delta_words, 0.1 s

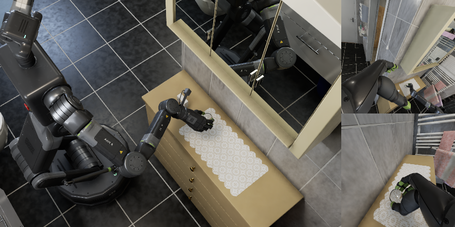R 137 1555 784, 50 74 45, 67 0 -74, 36, tips 15 21 124, 22 71 126, 4 72 126, -13 65 122, -28 68 109. L -309 894 1146, 35 54 -77, -91 -1 -42, 96, tips 15 12 123, 21 -106 124, 4 -106 125, -13 -107 122, -28 -104 102. Camera 1666, -2 89 46, 100 2 0

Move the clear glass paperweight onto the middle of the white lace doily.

R right 31 near 48 cw 4 close 15t502521495i499487497m500492498r500500500l500500500 L right 1 near 1
